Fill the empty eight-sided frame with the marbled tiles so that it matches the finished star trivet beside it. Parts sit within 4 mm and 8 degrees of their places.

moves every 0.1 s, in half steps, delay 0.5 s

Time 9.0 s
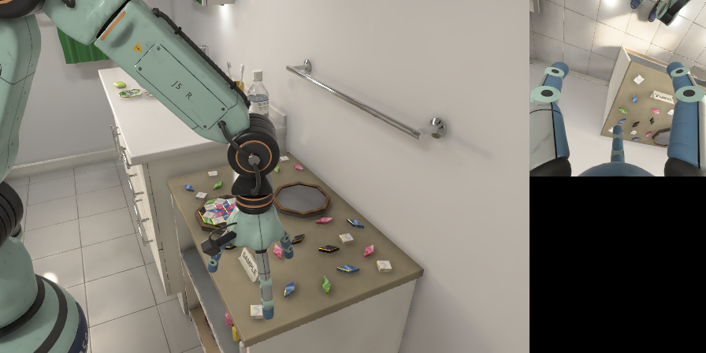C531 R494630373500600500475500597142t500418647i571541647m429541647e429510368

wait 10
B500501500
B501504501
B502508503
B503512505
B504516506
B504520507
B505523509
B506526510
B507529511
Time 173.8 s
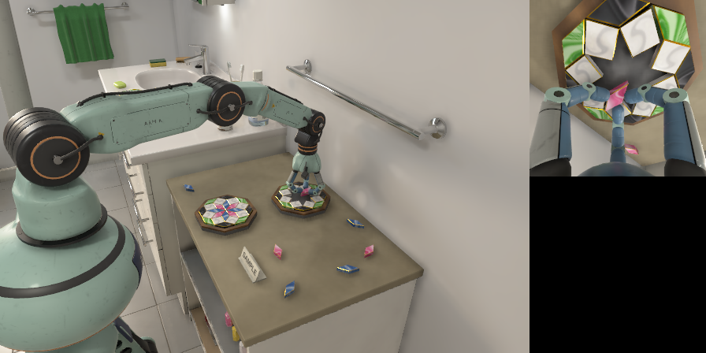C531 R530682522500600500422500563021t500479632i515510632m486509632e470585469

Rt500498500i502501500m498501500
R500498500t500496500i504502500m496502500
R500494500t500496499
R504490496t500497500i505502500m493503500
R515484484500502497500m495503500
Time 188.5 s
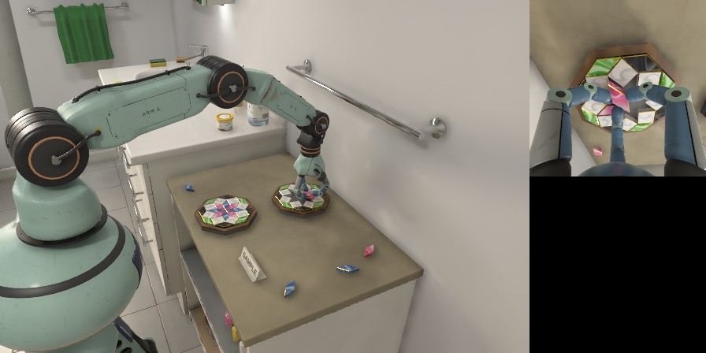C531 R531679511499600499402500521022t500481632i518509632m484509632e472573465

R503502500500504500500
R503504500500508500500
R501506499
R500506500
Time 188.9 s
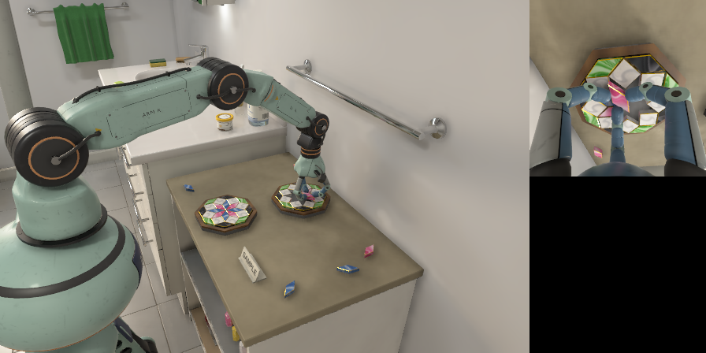C531 R531680511500600500402500521022t500481632i518510632m484509632e472573465

R499506499
R499506499
R501504499500502500500
R504502498
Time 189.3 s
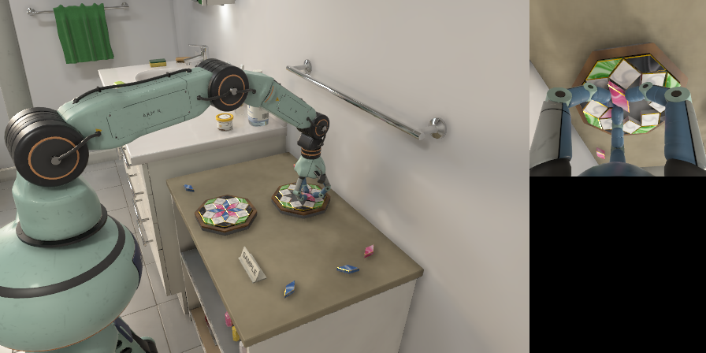C531 R531680511500600500403500524022t500481632i518510632m484509632e472574465

R504502498500502500500
R504502498
R503500497500502500500
hold
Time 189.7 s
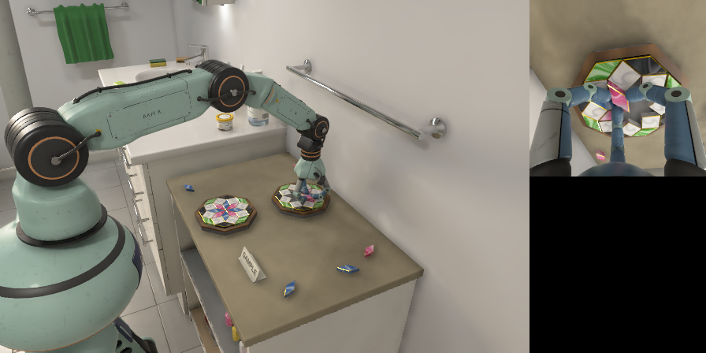C531 R531682511500600500403500525022t500481632i518510632m484509632e472575465

Rm504500497
hold
hold
hold
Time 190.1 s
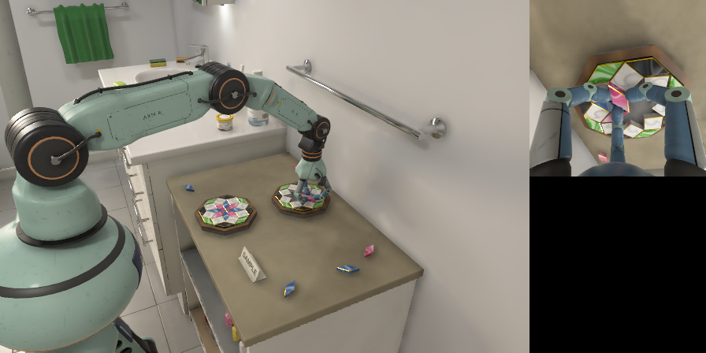C531 R532682511500600500403500526023t500481632i518510632m484509633e473576464

hold
hold
hold
Ri496498498m503500499
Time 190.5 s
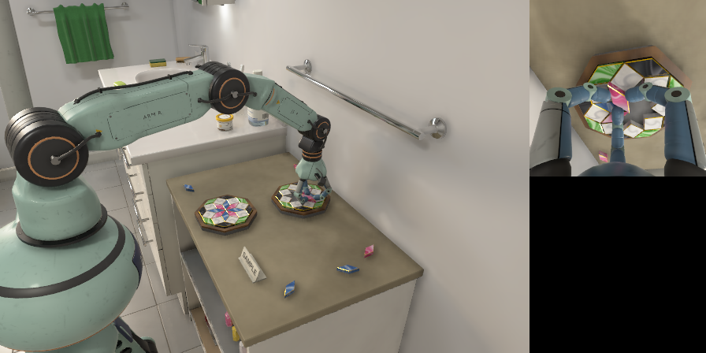C531 R532682511500600500403500526023t500481632i518510632m484509632e473575464

R501498501t500501500i499500500m501500500
Rt500498500i502501500m498501500
R500498500t500496500i503502500m497502500
R499494499
R498486493500502500500t500497500m497502500
R493480475500510500500
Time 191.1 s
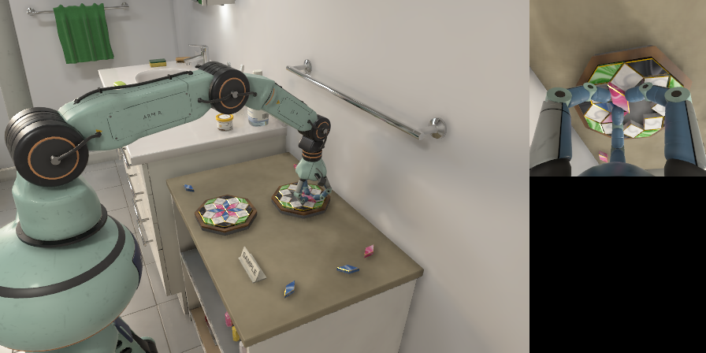C531 R532682511500600500403500526023t500481632i518510632m483509632e473575464

R489476452500520500500t500499501i501500501
R485478424500532500500
R479482398500542500500
R476492384500546500500i500501500
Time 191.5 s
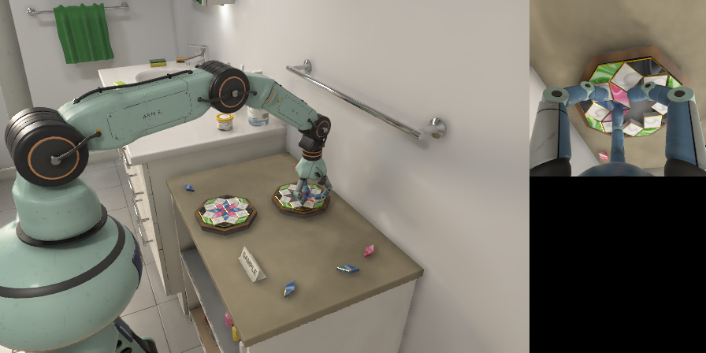C531 R532680510500600500404500527030t500477632i520512632m480511632e473573464

R474500374499548501500
R474500371499550501500
R472498375499550501500
R471500374499550501500
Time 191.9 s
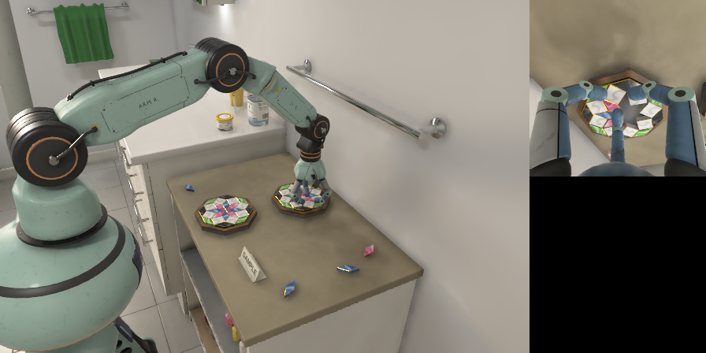C531 R529676494501600500412500548032t500476633i521512633m479512632e473556457

R472502375499550501500
R475502378499550501500
R477502379499550501500
R474512388499548501500
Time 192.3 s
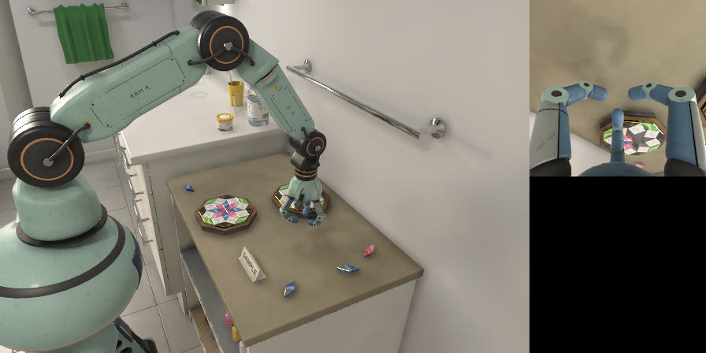C531 R523675466501600501437500577032t500476633i521513633m479512632e475543443

R477522401500544500500
R482528419499534499500
R487528437497524500500
R492522464499514501500
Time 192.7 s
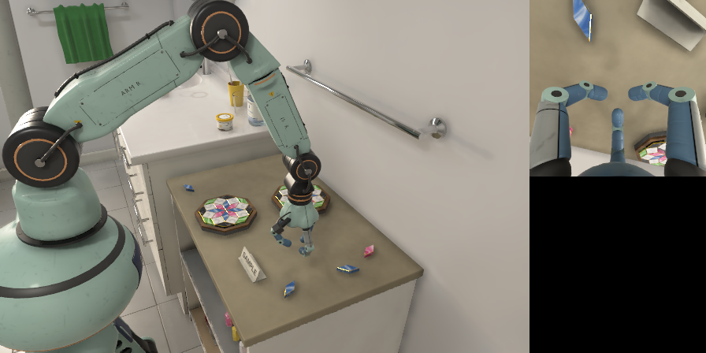C531 R517676438500600501471499596032t500476633i521513633m479512632e477537429

R498514487
R501508499
R501504501
hold
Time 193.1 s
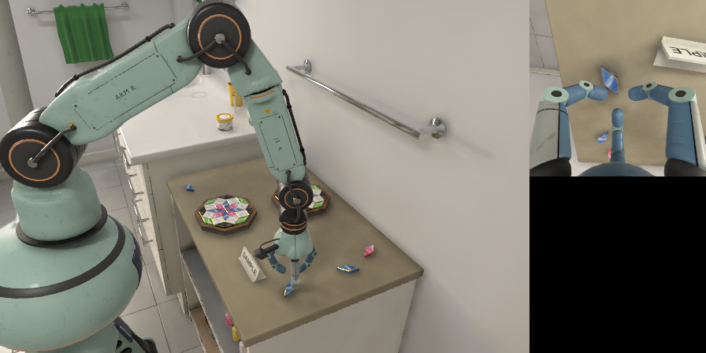C531 R513681420500600500497500600032t500476633i521513633m479512632e480538418

hold
R501506501500496500500
R503512500500492500500
R503514500500494500500
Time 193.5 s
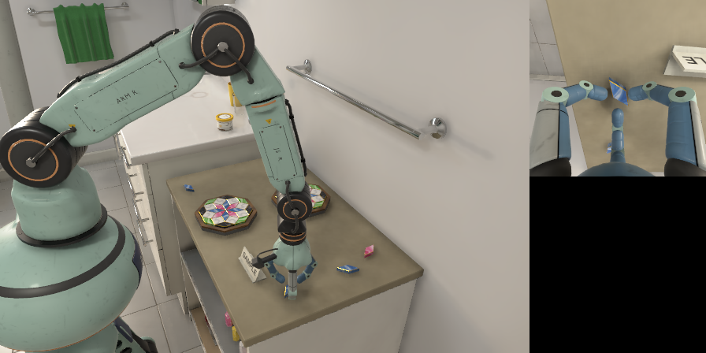C531 R513683418500600500500500600032t500476633i521513633m479512632e481540417

R501516501
R501512501
R500506500
R500502500
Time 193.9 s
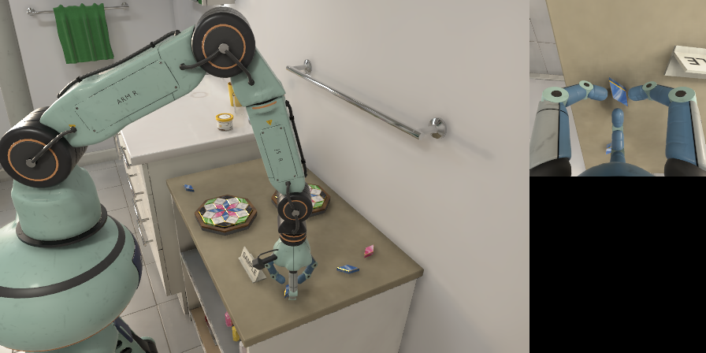C531 R513685418500600500497500600032t500476633i521513633m479512632e482541417

hold
Rt500505500i496497500m504498500
hold
Rt500505500i496497500
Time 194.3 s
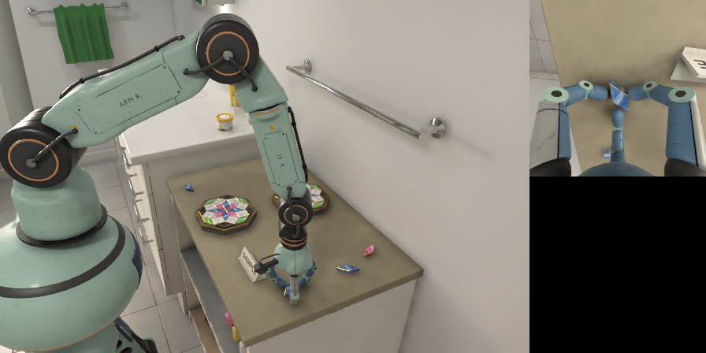C531 R513687418500600500496500600032t500476633i521513633m479512632e483543417

Rt500504500i496497500m504498500
Rt500498500i500500499
Rt500500499i498499499m501500500
Rt500502498i495497497m503498498
Rt500505497i492496496m506497496
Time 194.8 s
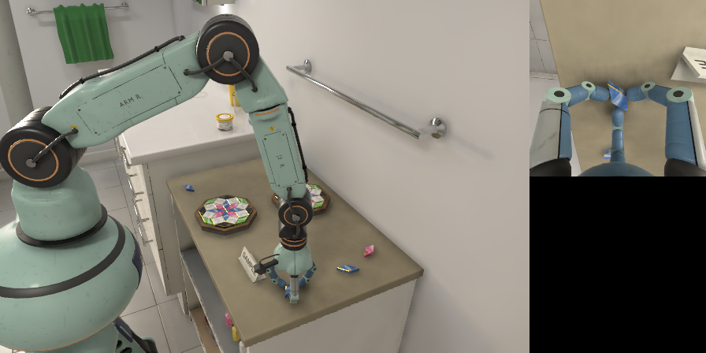C531 R513687419500600500496500600025t500480633i518511633m482510632e483543417

Rt500504498i494496497m505497497
Rm505498497
R500492500
R500482500i494496496
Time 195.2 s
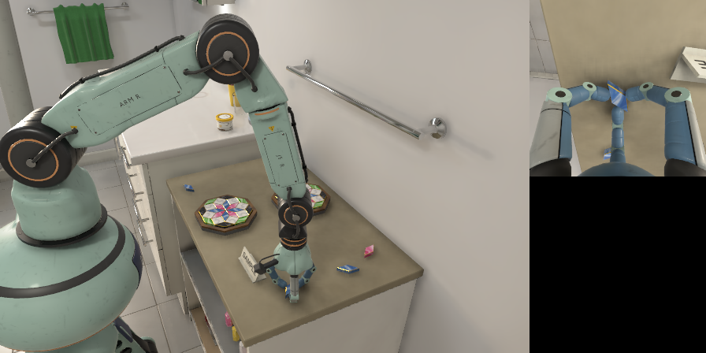C531 R513687419500600500496500600024t500479633i518510633m484510633e483543417

R500470500
R500462503500498500500t500504497m505499497
R501460520500496500500
R505462542500494500500i493496496
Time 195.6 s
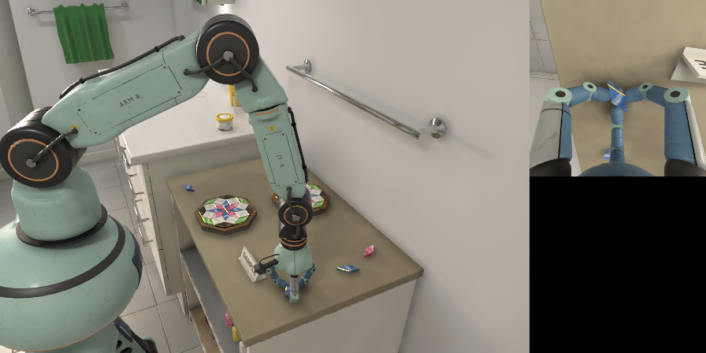C531 R513687419500600500496500600022t500480633i517510633m484508632e482543417

R512472570500488500500m506499497
R515484591499484501500
R515494608500482500500t500505498i493495496
R516498620500480500500
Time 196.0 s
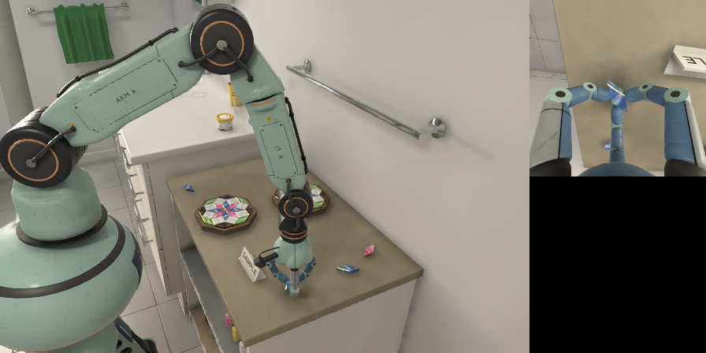C531 R513680419500600500495500600022t500480632i517510632m484508632e479537418

R516498622501480501500t500505497m507499496
R517496621501480501500i492495495
R519496622501480499500
R520498624501480499500
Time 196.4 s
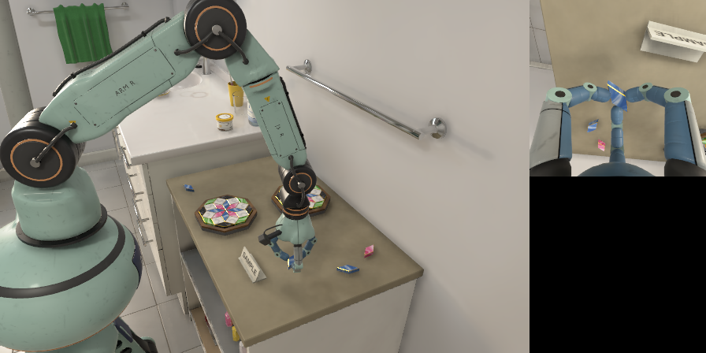C531 R516675436500600499485501599022t500480632i517510632m484508632e476536430

R521500626503480500500
R521504629503480500500
R521508626501480499500
R520512615501482499500
